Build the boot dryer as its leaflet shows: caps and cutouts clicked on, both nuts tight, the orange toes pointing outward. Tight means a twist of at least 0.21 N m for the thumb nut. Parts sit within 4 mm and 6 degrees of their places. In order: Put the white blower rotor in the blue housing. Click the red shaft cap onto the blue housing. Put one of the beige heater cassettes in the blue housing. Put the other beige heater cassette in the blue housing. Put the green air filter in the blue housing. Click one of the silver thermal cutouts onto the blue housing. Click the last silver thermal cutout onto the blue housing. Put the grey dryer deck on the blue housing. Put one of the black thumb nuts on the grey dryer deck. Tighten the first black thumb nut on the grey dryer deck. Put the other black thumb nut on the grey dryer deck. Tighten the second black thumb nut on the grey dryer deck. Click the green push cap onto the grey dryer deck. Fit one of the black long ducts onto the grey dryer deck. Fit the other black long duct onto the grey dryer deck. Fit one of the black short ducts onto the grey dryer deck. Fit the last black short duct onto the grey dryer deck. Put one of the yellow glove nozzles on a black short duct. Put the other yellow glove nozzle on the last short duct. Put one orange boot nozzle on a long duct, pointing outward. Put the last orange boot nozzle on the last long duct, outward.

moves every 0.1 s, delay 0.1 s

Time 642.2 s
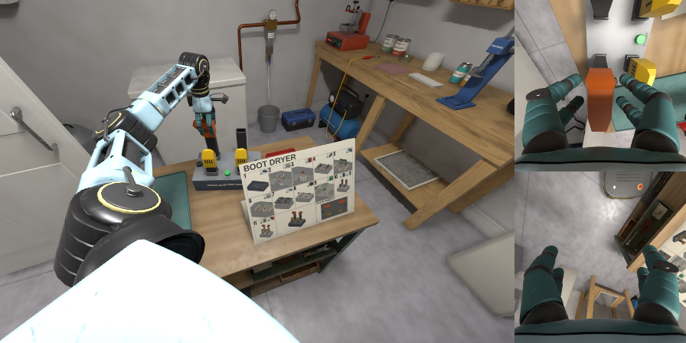C549 R604571244497600500425498567112t519434631i519566631m481566631r481434631e594506168 L452606401498600500503500400051t519534631i519466631m481466631r481533631e428564329 E542548

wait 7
L500493498
L499486498
L500475499
L500468498
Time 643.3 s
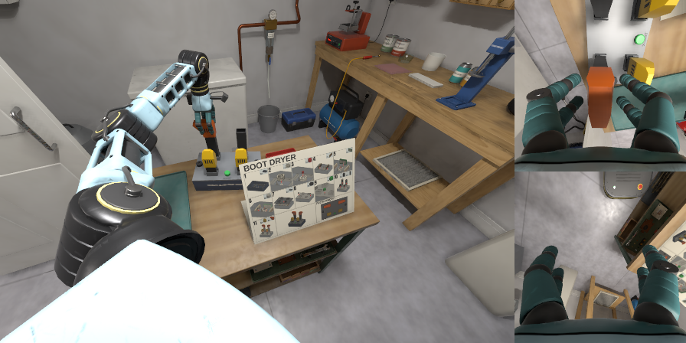C549 R604571244497600500425498567112t519434631i519566631m481566631r481434631e594506168 L452604401499600500503500400051t519534631i519466631m481466631r481533631e428564329 E542548

L501464499
L501466498
L500475499
L500486498
